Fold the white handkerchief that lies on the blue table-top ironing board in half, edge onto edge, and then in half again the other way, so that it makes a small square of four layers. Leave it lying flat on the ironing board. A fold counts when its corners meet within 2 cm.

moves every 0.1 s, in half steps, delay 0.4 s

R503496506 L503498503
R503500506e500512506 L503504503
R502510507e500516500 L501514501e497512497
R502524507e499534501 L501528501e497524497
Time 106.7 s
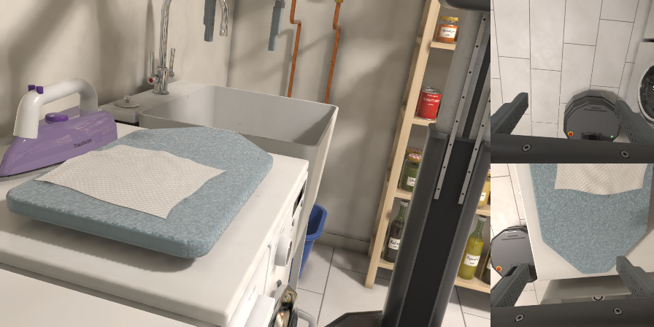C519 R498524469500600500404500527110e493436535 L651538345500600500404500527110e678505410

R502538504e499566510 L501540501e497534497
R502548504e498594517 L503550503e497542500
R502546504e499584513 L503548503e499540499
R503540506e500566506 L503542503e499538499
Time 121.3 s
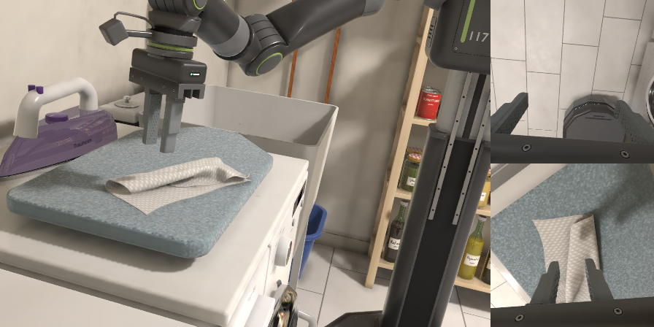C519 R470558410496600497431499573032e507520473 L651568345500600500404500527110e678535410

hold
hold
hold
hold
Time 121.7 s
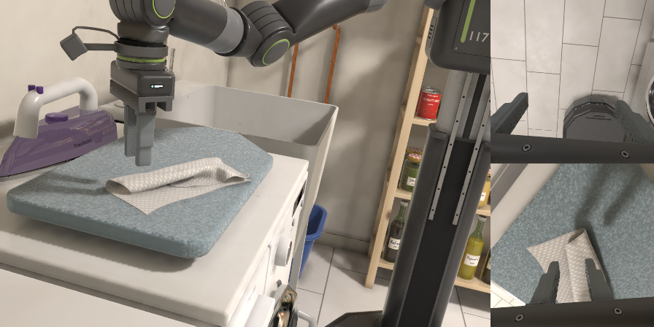C519 R466562408500600500445500584032e508517468 L651568345500600500404500527110e678535410

hold
R504498504
hold
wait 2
R506508503500498500497
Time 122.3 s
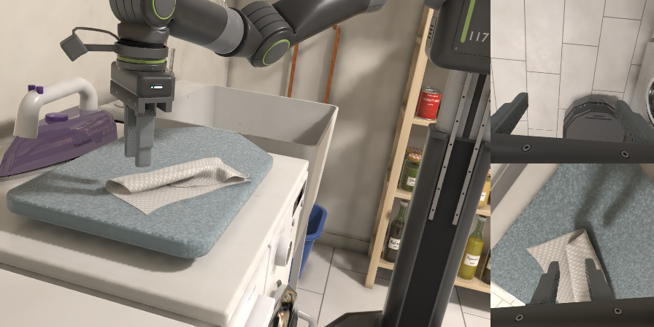C519 R466562408500600500446500584032e508517468 L651568345500600500404500527110e678535410

R507520504500496500500
R507528504500494500500
R506530503
R506528503499496501500
R504524504499496501500
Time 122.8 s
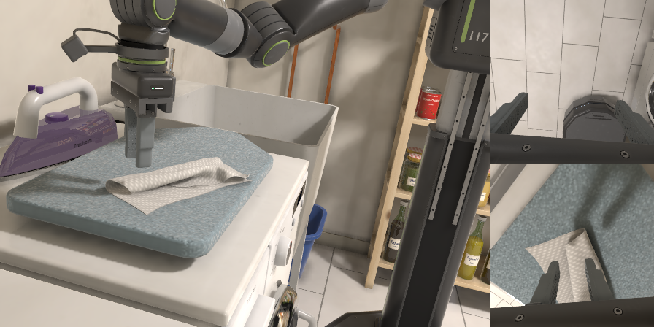C519 R467564408500600500445500583032e508518469 L651568345500600500404500527110e678535410

R504516504500496500500
R503508503500496500500
R502500504
R499498507500498500491
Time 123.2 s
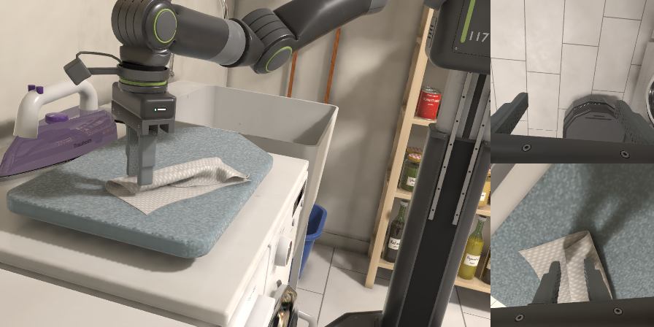C519 R467571408500600500442500581029e509521469 L651568345500600500404500527110e678535410

R496498510
R497496511500500500481
R497496511
R499496510
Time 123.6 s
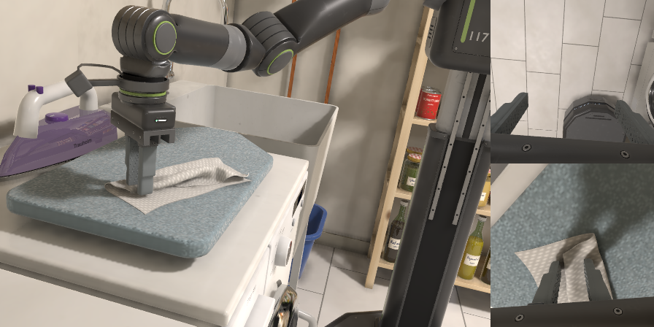C519 R467573409500600500440500580029e510521469 L651568345500600500404500527110e678535410

R500498506
R502498504
hold
R503498503499500501495
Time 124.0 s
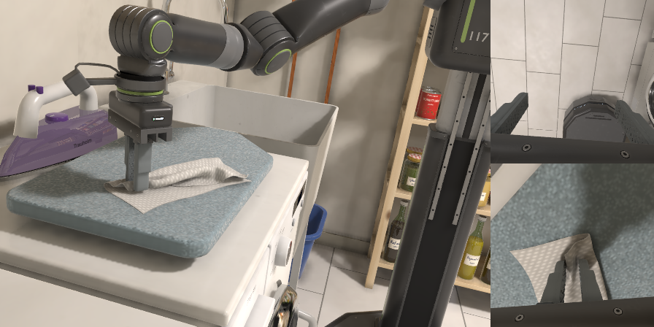C519 R465573411500600500439500580010e509521471 L651568345500600500404500527110e678535410

R503496503499500501495
R503496503500500500495
hold
hold
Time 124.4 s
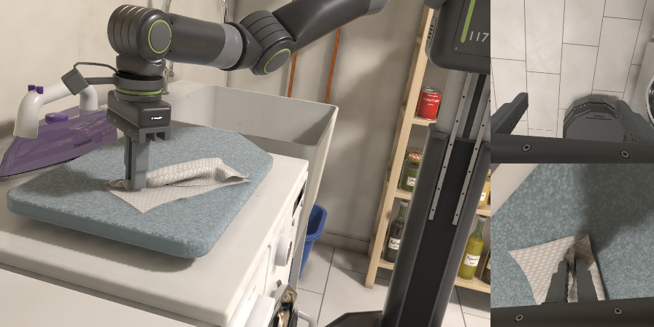C519 R465573411500600500439500580010e509521471 L651568345500600500404500527110e678535410

hold
hold
hold
hold
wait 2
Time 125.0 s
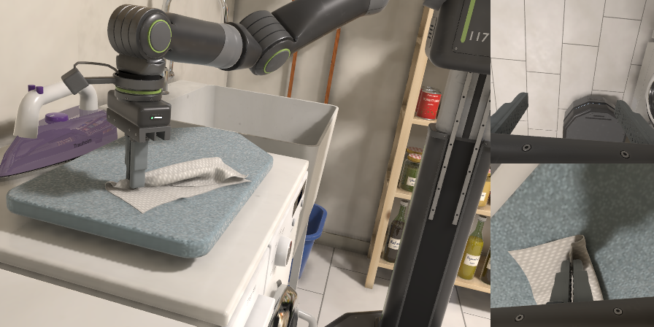C519 R465573411500600500439500580003e509521471 L651568345500600500404500527110e678535410

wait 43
R503484503496500504500
R502468504490500510500
R499454507488502510500
R496448510488502510500
R493456510489500509500
R493470510489500509500
R497486506
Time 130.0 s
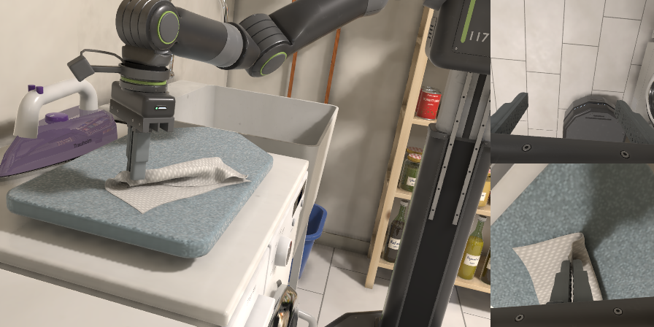C519 R465567411495600494440501580003e507523477 L651568345500600500404500527110e678535410

R500494503
hold
hold
hold
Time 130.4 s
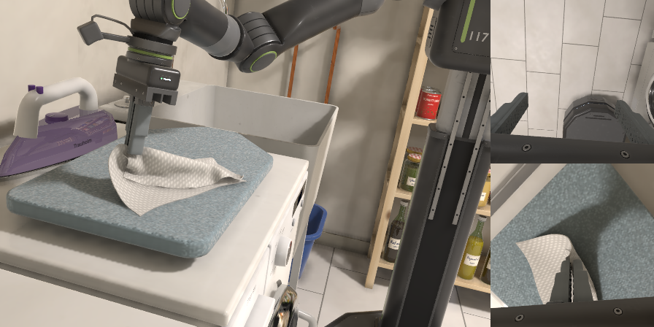C519 R463560413488598487440503580003e504523483 L651568345500600500404500527110e678535410

R495500509497498494500
R483506515495498487500
R474516519497500486500
R472524521497500486500
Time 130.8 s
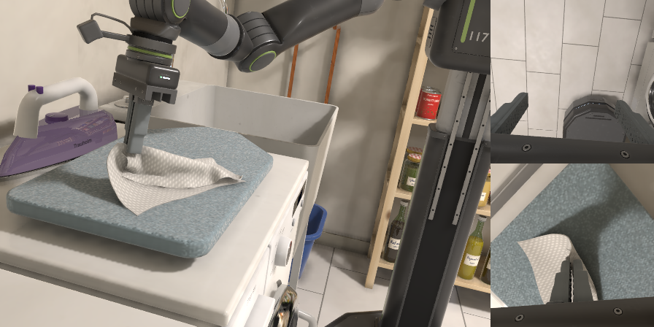C519 R463560413489599487440503580003e504522483 L651568345500600500404500527110e678535410

R475530518497498486500
R478530515495498487523
R485526513495500487500
R493518510495500487500
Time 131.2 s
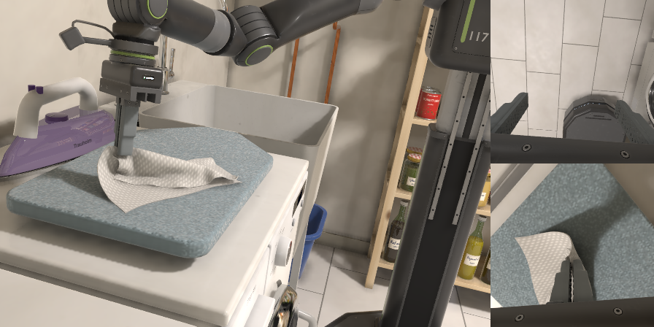C519 R457564417499599484440512579003e502519484 L650568345500600500404500527110e678535410

R499508507
R503500503499500499500
R503496503500500500500
hold
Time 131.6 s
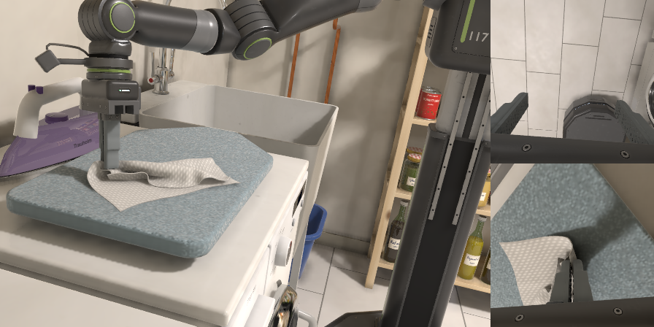C519 R453571419510598481441521578012e501516480 L651568345500600500404500527110e678535410

hold
hold
R506484503507504504500
R507472501513506507500
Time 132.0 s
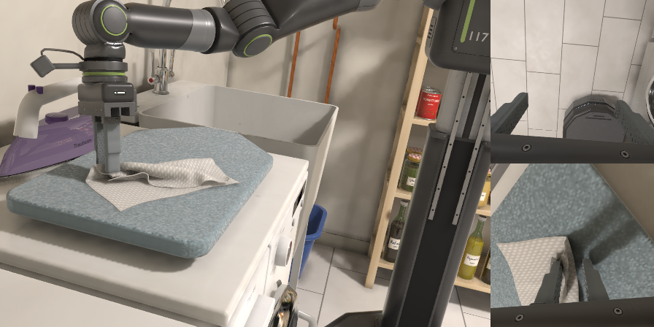C519 R453571419511598481441522578026e501515480 L651568345500600500404500527110e678535410

R514464494514506505500
R519462488516508507500
R521470487514508508500
R521480487513506507500
R513490493509504503500
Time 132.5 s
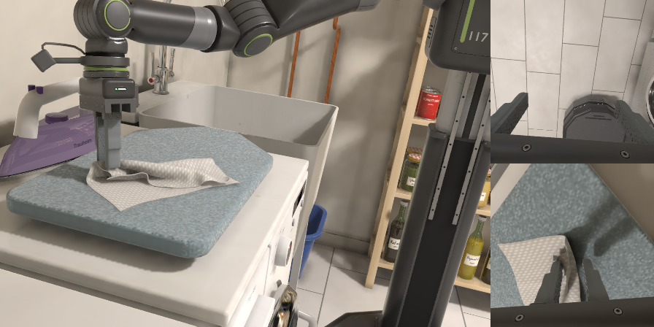C519 R453568419508599487443515581026e502514478 L651568345500600500404500527110e678535410

hold
hold
R504498504
R506498503
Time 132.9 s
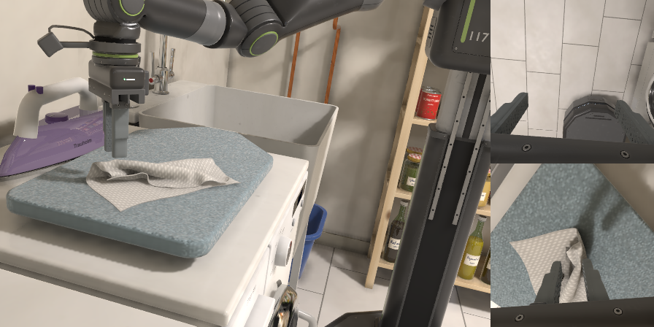C519 R457562415503600497447504584026e504513472 L651568345500600500404500527110e678535410

R514504497503504503500
R524512489504510504500
R529520486503512503500
R527526489503512503500
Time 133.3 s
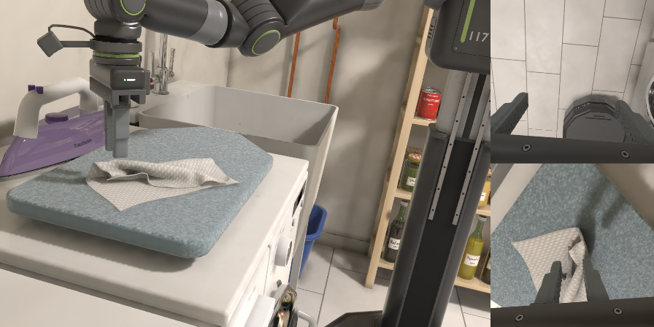C519 R457562415503600498447504585026e504513472 L650568345500600500404500527110e678535410

R518526495504512504500
R511520500504512504500
R504516504
R499512510
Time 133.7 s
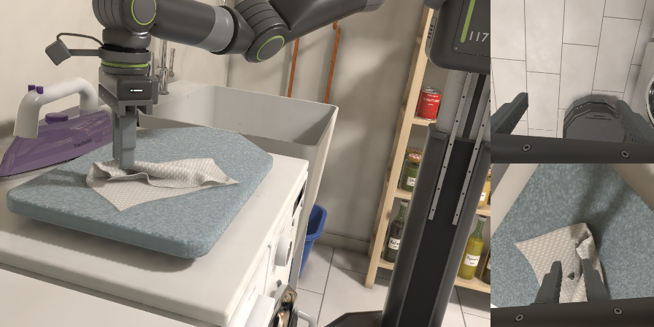C519 R461566412501600500453500588026e507517470 L651568345500600500404500527110e678535410

R498506514
R498502517
R498502517
R496502516
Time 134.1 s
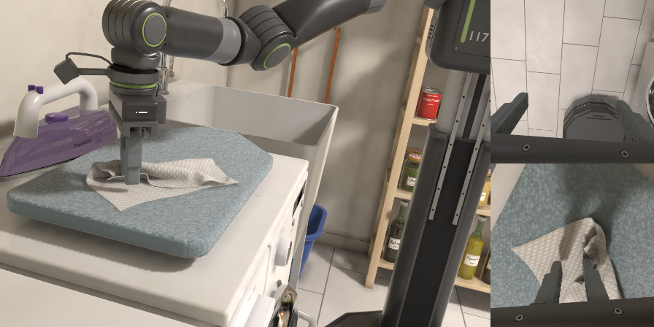C519 R462571412499600503459497591026e508519469 L651568345500600500404500527110e678535410

R499502510
hold
hold
hold
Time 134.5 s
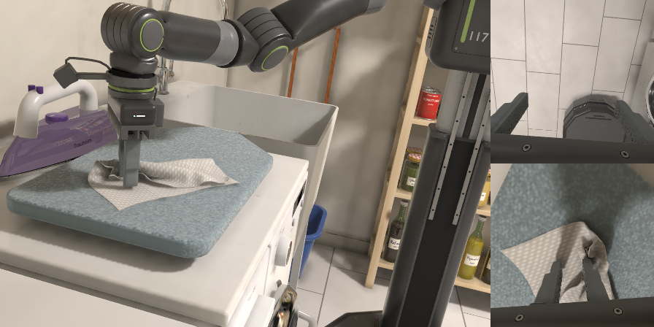C519 R461573415499600503459497591026e507520472 L651568345500600500404500527110e678535410

R504486504499514501500
R506476505497528500503
R509466505499532499500
R514462505499532499500
R524466509497532500500
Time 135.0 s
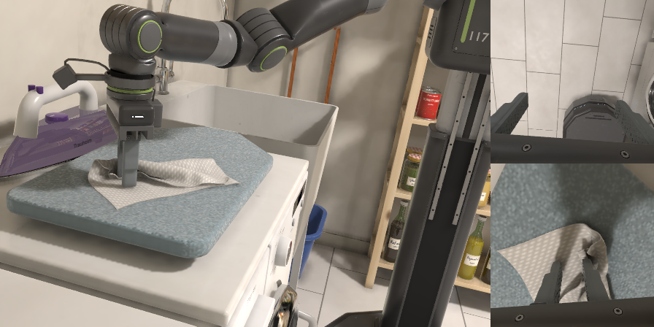C519 R461573416499600503460497592026e507520473 L651568345500600500404500527110e678535410

R530476515499530501500
R530486515499530499500
R524494512499530499500
R514498508500518500500
